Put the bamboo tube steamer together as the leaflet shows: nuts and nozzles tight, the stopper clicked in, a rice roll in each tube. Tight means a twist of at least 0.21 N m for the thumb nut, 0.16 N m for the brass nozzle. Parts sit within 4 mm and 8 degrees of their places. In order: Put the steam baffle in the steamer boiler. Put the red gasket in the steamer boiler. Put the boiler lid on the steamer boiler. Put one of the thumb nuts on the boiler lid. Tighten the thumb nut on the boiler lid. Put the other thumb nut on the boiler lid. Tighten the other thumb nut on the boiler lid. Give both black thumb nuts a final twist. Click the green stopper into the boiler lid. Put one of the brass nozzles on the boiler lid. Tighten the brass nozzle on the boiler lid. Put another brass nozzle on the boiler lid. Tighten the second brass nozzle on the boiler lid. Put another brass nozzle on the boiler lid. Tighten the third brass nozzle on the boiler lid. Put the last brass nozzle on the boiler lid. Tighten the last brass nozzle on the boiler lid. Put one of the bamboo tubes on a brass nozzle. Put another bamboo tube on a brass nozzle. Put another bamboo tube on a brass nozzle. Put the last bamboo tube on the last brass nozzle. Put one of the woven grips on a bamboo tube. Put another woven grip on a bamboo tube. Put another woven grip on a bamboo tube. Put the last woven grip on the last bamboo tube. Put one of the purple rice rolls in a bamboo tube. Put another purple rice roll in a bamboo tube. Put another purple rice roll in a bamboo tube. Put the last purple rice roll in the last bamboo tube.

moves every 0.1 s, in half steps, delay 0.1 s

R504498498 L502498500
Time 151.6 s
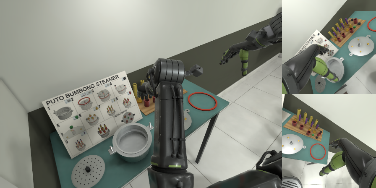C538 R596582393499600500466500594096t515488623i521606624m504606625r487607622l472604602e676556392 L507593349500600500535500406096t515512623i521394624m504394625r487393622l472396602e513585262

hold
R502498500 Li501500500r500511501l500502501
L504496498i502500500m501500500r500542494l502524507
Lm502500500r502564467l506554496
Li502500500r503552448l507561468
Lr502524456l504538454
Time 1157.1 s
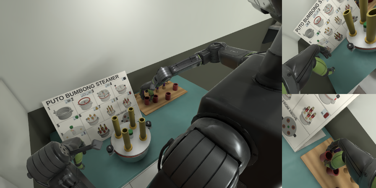C538 R500646423499600499414499552030t515524624i523569625m506569626r490541557l478541551e594578429 L438625315500600500536500407041t515481624i523425625m506425625r490460566l478461560e484634266

R502452496
R500450492e500472504
R497446482
R494438468500496500500
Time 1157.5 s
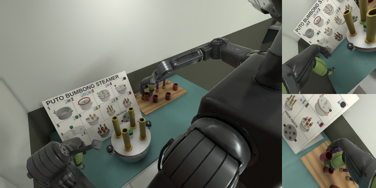C538 R500636422499600499414499552030t515524624i523569625m506569626r490542556l478542551e595573430 L438625315500600500536500407041t515481624i523425625m506425625r490460566l478461560e484634266

R492434456500494500500
R494434450500494500500e480464499
R492434448500496500500
R490436448500494500500
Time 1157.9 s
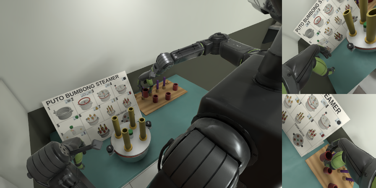C538 R499623413499600499413499549030t515524624i523569625m506569626r490542556l478542551e592567430 L438625315500600500536500407041t515481624i523425625m506425625r490460566l478461560e484634266

R490440448500494498500
R489442446500494498500
R489442444500494500500
R491442444500494500500
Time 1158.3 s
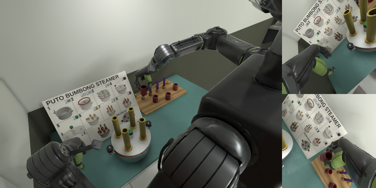C538 R496610402499600499411500545030t515524624i523569625m506569626r490542556l478542551e586560429 L438626315500600500536500407041t515481624i523425625m506425625r490460566l478461560e485633266

R487444445500494500500e463462486
R481452441500492500500
R475462437500492500500
R467474435498490500500
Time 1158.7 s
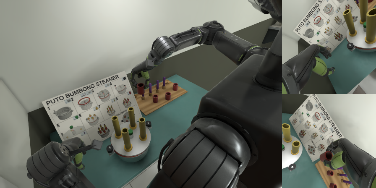C538 R492599390499600500409499541030t515524624i523569625m506569626r490542556l478542551e578553426 L438626315500600500536500407041t515481624i523425625m506425625r490460566l478461560e484634266

R459484436500488500500
R457490436500488502500
R457492434500488502500e440490465
R461492434500488500500
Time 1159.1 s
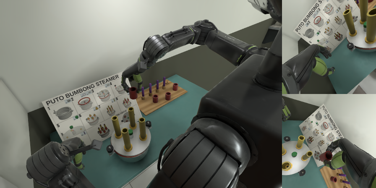C538 R484595376499600499406500533030t515524624i523569625m506569626r490542556l478542551e565550420 L438626315500600500536500407041t515481624i523425625m506425625r490460566l478461560e484634266

R461492438500490500500
R461496442500492502500
R461500444500494502500
R461502442498494502500
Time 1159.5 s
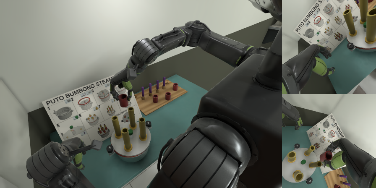C538 R474594362500600500403500526030t515524624i523569625m506569626r490542556l478542551e553549411 L438626315500600500536500407041t515481624i523425625m506425625r490460566l478461560e485633266

R468502449498494500500e460498460
R480504467500496500500
R489504484500498502500
R496508492
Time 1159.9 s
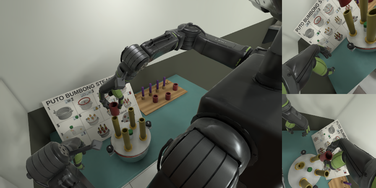C538 R467595352500600499403500522030t515524624i523569625m506569626r490542556l478542551e544549403 L438626315500600500536500407041t515481624i523425625m506425625r490460566l478461560e485633266

R500508496
R502510498
R502508498
R502506498
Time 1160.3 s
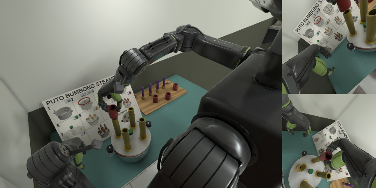C538 R466598351499600499402500522030t515524624i523569625m506569626r490542556l478542551e543550402 L438625315500600500536500407041t515481624i523425625m506425625r490460566l478461560e485633266

R502504500
hold
hold
hold
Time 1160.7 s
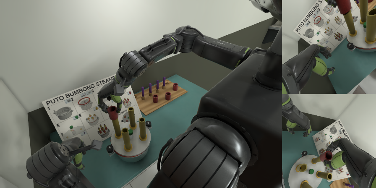C538 R465599351499600499402500522030t515524624i523569625m506569626r490542556l478542551e543551402 L438626315500600500536500407041t515481624i523425625m506425625r490460566l478461560e485633266

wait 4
R504500498
R504502498
R504504498
R504504500
R504502500
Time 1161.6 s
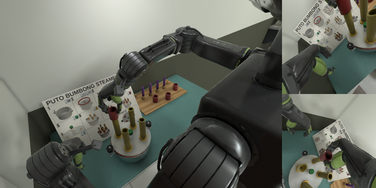C538 R465600351499600499402500522030t515524624i523569625m506569626r490542556l478542551e543551402 L438626315500600500536500407041t515481624i523425625m506425625r490460566l478461560e485633266

hold
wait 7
R504500500
hold
R504502500
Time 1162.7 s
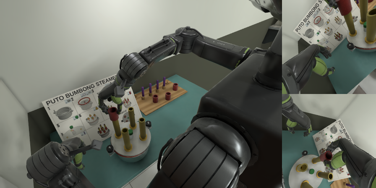C538 R466600351499600499402500522030t515524624i523569625m506569626r490542556l478542551e543552403 L438626315500600500536500407041t515481624i523425625m506425625r490460566l478461560e485633266

R504502500
R504502502
R504504502
R502506500
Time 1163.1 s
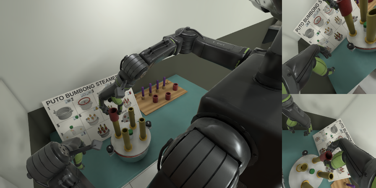C538 R466601351499600499402500522030t515524624i523569625m506569626r490542556l478542551e543552403 L438626315500600500536500407041t515481624i523425625m506425625r490460566l478461560e485633266

R502506498
R504508498
R504510500
R502510500
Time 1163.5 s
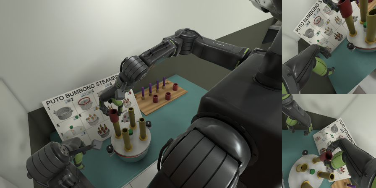C538 R466603351499600499402499522030t515524624i523569625m506569626r490542556l478542551e543553403 L438626315500600500536500407041t515481624i523425625m506425625r490460566l478461560e485633266

R502510502
R502510500
R502510500
R504510498
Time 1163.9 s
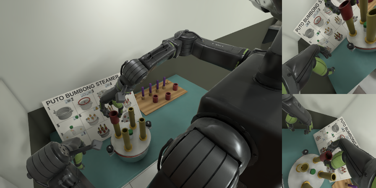C538 R465606351499600499402500522030t515524624i523569625m506569626r490542556l478542551e543555403 L438626315500600500536500407041t515481624i523425625m506425625r490460566l478461560e485633266

R504508500
R504508500
R504510500
R504510500
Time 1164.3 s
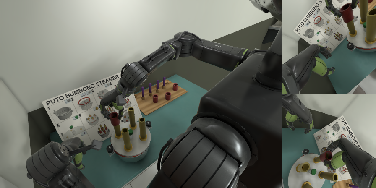C538 R465608351499600499402500522030t515524624i523569625m506569626r490542556l478542551e543556403 L438626315500600500536500407041t515481624i523425625m506425625r490460566l478461560e485633266

R504508500
R504508500
R502510500
R502510500
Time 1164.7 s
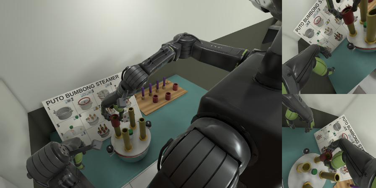C538 R466611351499600499402500522030t515524624i523569625m506569626r490542556l478542551e543558403 L438626315500600500536500407041t515481624i523425625m506425625r490460566l478461560e485633266

R502508500
R504508500e498516498
R504510500e498526500 Le498502500
R504510500
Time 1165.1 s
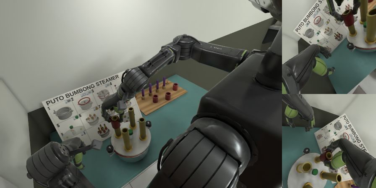C538 R465613351499600499402500522030t515524624i523569625m506569626r490542556l478542551e542560403 L438626315500600500536500407041t515481624i523425625m506425625r490460566l478461560e484634266

R502508500
R502512502
R502508500
R504508500
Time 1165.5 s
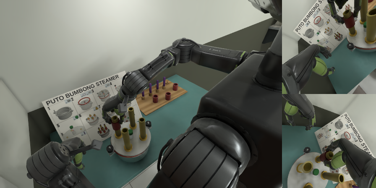C538 R465616351499600499402500522030t515524624i523569625m506569626r490542556l478542551e542563403 L438626315500600500536500407041t515481624i523425625m506425625r490460566l478461560e484633266

R506508500
R504508500
R502510500
R502510500
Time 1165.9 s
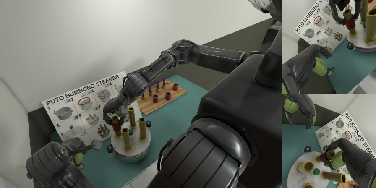C538 R466618351499600499402500522030t515524624i523569625m506569626r490542556l478542551e542565403 L438626315500600500536500407041t515481624i523425625m506425625r490460566l478461560e484633266

R502510498e498522496
R504510498e500528498
R504510500e500528498
R502508502
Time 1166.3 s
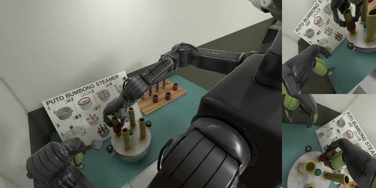C538 R465621351499600499402500522030t515524624i523569625m506569626r490542556l478542551e542569403 L438626315500600500536500407041t515481624i523425625m506425625r490460566l478461560e485633266

R502508500
R502508500
R504510500
R504510500t502511498i500496499m499494498r500501500
